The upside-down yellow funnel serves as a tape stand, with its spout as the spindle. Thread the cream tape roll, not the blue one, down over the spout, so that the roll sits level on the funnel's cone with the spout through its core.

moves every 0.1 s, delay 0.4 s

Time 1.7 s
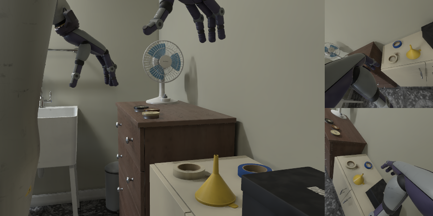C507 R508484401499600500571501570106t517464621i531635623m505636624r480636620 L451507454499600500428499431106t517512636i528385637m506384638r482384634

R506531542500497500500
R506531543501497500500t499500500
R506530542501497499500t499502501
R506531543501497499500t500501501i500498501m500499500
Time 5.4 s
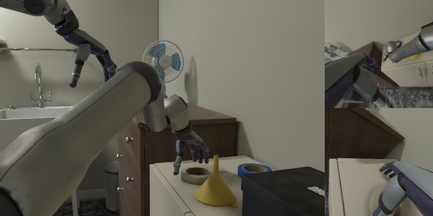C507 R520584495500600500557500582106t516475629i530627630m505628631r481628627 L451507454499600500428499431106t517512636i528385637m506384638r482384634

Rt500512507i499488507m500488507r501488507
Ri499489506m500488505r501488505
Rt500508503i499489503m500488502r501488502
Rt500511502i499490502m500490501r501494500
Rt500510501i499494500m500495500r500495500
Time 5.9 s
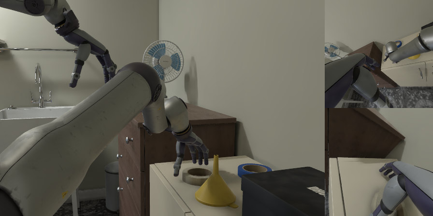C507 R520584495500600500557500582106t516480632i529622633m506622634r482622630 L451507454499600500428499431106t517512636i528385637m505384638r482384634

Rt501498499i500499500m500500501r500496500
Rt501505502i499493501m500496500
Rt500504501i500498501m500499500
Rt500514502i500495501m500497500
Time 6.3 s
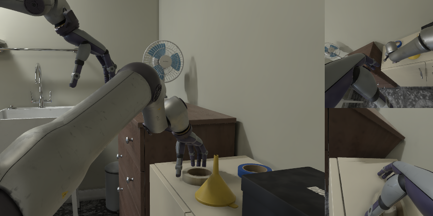C507 R520584495500600500557500582098t516493637i528608638m505608638r483610633 L451507454499600500428499431106t517512636i528385637m506384638r482384634

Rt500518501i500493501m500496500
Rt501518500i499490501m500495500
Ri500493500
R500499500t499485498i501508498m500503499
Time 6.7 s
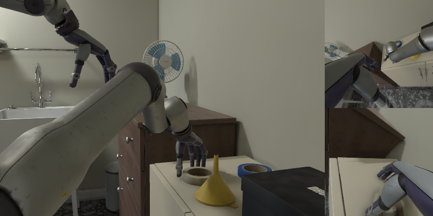C507 R520584495500600500557500582091t517497638i527603639m505605638r483606634 L451507454499600500428499431106t517512636i528385637m505384638r482384634

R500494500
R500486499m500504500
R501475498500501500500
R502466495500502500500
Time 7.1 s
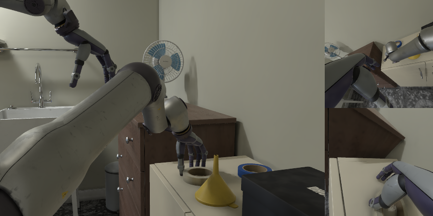C507 R520584495500600500557500582065t518517638i526595640m506601638r483606634 L451507454499600500428499431106t517512636i528385637m505384638r482384634

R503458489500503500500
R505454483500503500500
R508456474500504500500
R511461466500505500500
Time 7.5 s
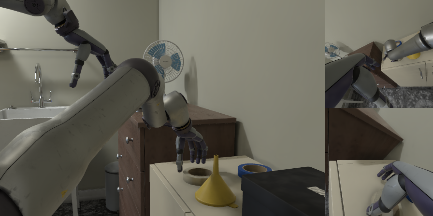C507 R520576494500600500558500582091t516498637i527605638m506606638r483606634 L451507454499600500428499431106t517512636i528385637m505384638r482384634

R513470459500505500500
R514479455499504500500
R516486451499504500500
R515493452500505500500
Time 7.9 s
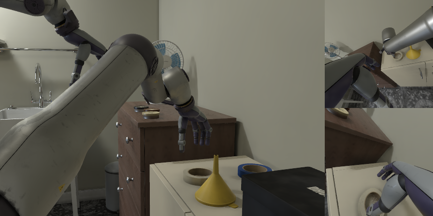C507 R523559487500600501561500579091t516498637i527605638m506606638r483606634 L451507454499600499428499431106t517512636i528385637m506384638r482384634

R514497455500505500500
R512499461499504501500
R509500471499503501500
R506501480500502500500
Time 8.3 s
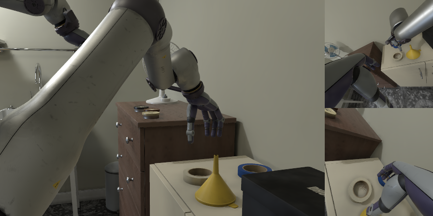C507 R530549466501600501567499574091t516498637i527605638m505606638r483606634 L451507454499600499428499431106t517512636i528385637m505384638r482384634

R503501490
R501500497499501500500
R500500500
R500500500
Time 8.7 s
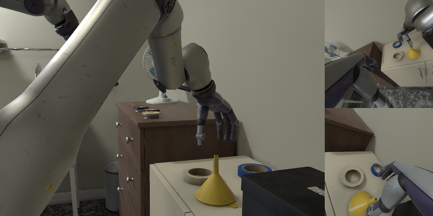C507 R535548451500600501572499570091t516498637i527605638m505606638r483606634 L451507454499600499428499431106t517512636i528385637m506384638r482384634

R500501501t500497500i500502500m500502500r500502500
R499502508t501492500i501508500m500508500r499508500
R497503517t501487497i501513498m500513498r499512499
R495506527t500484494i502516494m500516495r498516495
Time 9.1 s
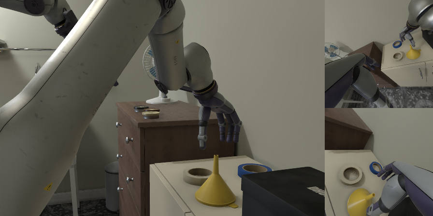C507 R535548449500600500572500569091t516498637i527605638m506606638r483606634 L451507454499600500428499431106t517512636i528385637m505384638r482384634

R494508534t498485493i501514493m500515493r499514493
R493512539t499491494
R493514542t500496497m500504497
R493518540t501499499i500501499
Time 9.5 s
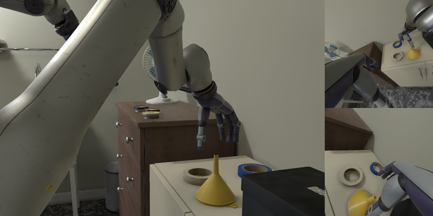C507 R534549454500600500572500569106t517488635i528615637m505616637r482616633 L451507454499600500428499431106t517512636i528385637m506384638r482384634

R494520536501500500500r500501500
R495522529
R496521521
R498519512
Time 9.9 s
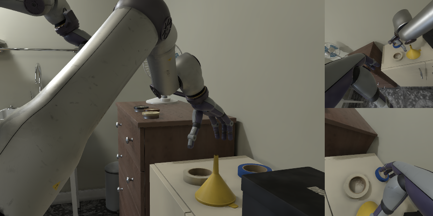C507 R531555471500600499572500569106t516476629i530627631m506628631r481627627 L451507454499600500428499431106t517512636i528385637m505384638r482384634

R499515506500500500500
R501508502
hold
R500500499
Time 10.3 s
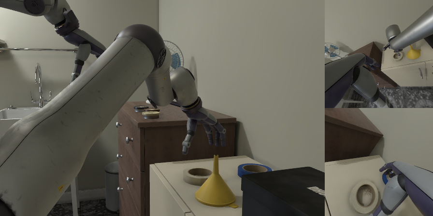C507 R529563481500600500572500569106t516476629i530627630m505627631r481628627 L451507454499600500428499431106t517512636i528385637m506384638r482384634

hold
R500500500
R500501501
R500508500
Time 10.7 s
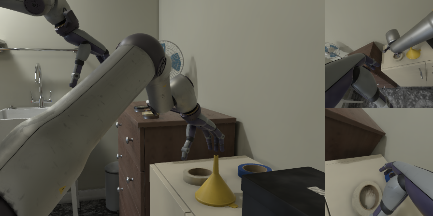C507 R529567483500600500572500569106t516476629i530627630m506627631r481628627 L451507454499600500428499431106t517512636i528385637m506384638r482384634

R500516500
R500523500
R500526500
R501525500501500500500
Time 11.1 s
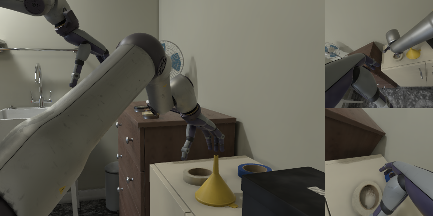C507 R529568483500600500572500569106t516476629i530627630m506627631r481628627 L451507454499600500428499431106t517512636i528385637m506384638r482384634

R500520500
R500515500
R500511500
R500506500
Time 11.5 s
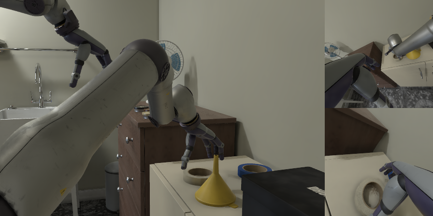C507 R529578483500600500572500569106t516476629i530627630m505627631r481628627 L451507454499600500428499431106t517512636i528385637m505384638r482384634

hold
hold
Rt500502501i500496502m500498502r500497502
Rt500509505i499490506m500492505r501491505
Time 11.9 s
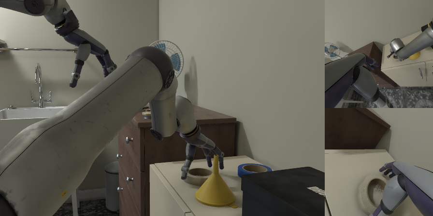C507 R529584483500600500572500569106t516476629i530627630m506627631r481628627 L451507454499600500428499431106t517512636i528385637m505384638r482384634

Rt500512507i499487507m500488507r501488507
Ri499488505m500488505r501488505
Rt500507503i499488502m500488502r501489502
Rt501500500i499492501m500490501r501490501
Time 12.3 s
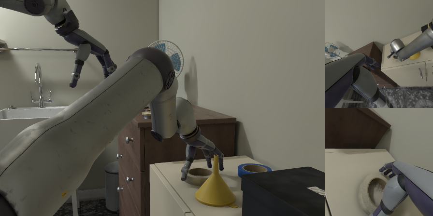C507 R529584483500600500572500569106t516477629i529625631m506626632r481626628 L451507454499600500428499431106t517512636i528385637m505384638r482384634

Rt500505501i500497501m500500501r501494500
Rt500514504i500496502m500501501
Rt500523505i500492502m500499500
Rt500521504i499488502m500495500
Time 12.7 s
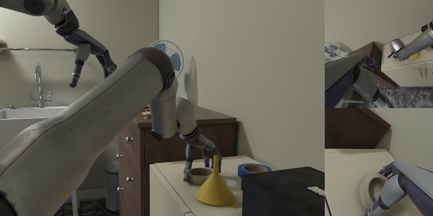C507 R529584483500600500572500569106t516486635i528609637m505610637r483610634 L451507454499600500428499431106t517512636i528385637m505384638r482384634

R500500500t500521504i499486502m500492500r500496501
R500496500t501521505
R500489500
R500478501r500497500
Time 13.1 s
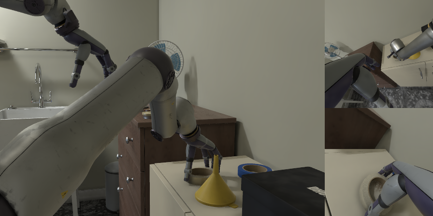C507 R529584483500600500572500569106t516489635i528611638m505613638r483608634 L451507454499600500428499431106t517512636i528385637m506384638r482384634

R501470500
R501461499t500516502i499490501m500494500
R500455498t500508500i500494500m500496500r500499500
R501453491t500484496i501508498m500501499r500502500
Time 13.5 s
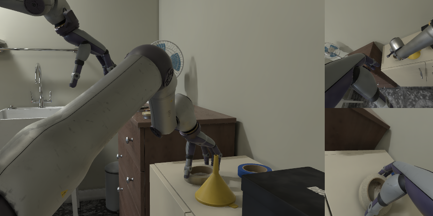C507 R529580483499600500572500569101t517492637i528608638m506611638r483606634 L451507454499600500428499431106t517512636i528385637m505384638r482384634

R502456483t500484496
R503469480t500489498i501505499m500501500
R502486487t500496499i500503500m500501501
Rt500499500
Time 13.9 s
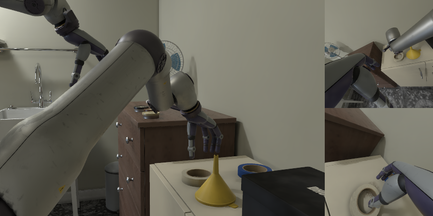C507 R529563482500600501572500569069t517513640i526595640m506602638r483604634 L451507454499600500428499431106t517512636i528385637m506384638r482384634

Rm500501500
Rt500498500i500503500m500502500r500502500
R499506502t500492499i501507499m500508499r499508500
R498515504t500488497i501512497m500513498r499513498
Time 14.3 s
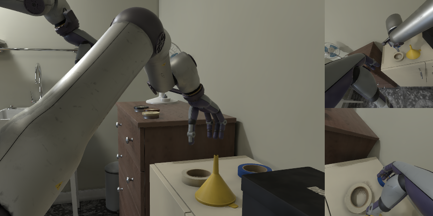C507 R530552476500600501572500569091t517498637i527605638m505605638r483606634 L451507454499600500428499431106t517512636i528385637m505384638r482384634

R497524506t500484494i502515494m500516495r498515495
R496527508t497485492i502515492m500515493r499511495
R496529508t497490494r499510494
R497530506t500495497i501505497
R498530505
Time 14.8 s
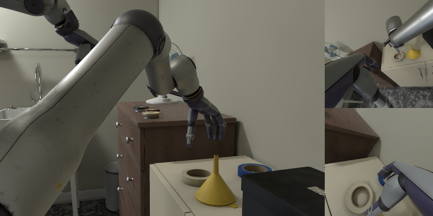C507 R529556477500600500572500569106t517488635i528614637m506615637r482616633 L451507454499600500428499431106t517512636i528385637m506384638r482384634

R498530504
R499529502
R500526501
R499522501
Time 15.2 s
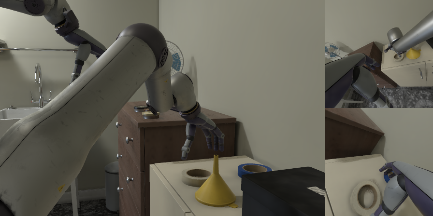C507 R528567480500600500572500569106t515476629i530627630m505627631r481627627 L451507454499600500428499431106t517512636i528385637m506384638r482384634

R500516500
R500509500
R500503500
hold
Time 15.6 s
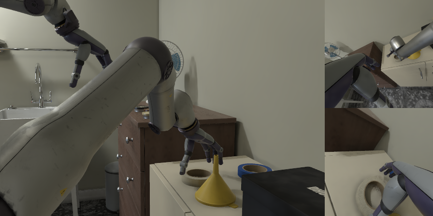C507 R527580481500600500572500569106t516476629i530627630m506628630r481628626 L451507454499600500428499431106t517512636i528385637m506384638r482384634

hold
Rt500501501i500499501m500499501r500499501
Rt500507504i499493504m500494504r501494504
Rt500512507i499488507m500488507r501489507
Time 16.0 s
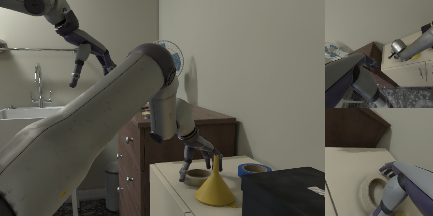C507 R527584481500600500572500569106t516476629i530627630m505628630r481628626 L451507454499600500428499431106t517512636i528385637m505384638r482384634

Ri499488507m500488506r501488506
Rt500509504i499489505m500488504r501488504
Rt500501500i499489502m500489501r501489501
Rt500504501i500501500m500502500r500497500
Rt501516504i500498501m500502500
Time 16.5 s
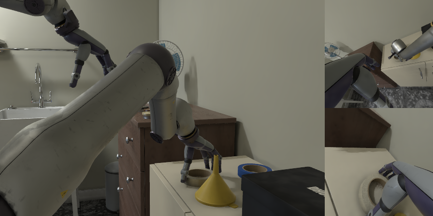C507 R527584481500600500572500569106t516483634i529619635m506619636r482620632 L451507454499600500428499431106t517512636i528385637m505384638r482384634

Rt501528505i500494501m500499500
Rt501527504i499486503m500493500
Rt501525504i499481504m500488501r500498500
R500496501t500523503i499480505m500486501r501493501
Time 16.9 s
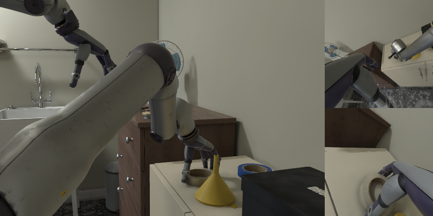C507 R527584481500600500572500569106t516486635i528612638m506613638r483610634 L451507454499600500428499431106t517512636i528385637m506384638r482384634

R500491500
R500481500i499482504m500489501
R500472500
R500464500t501528504i499485503m500492500
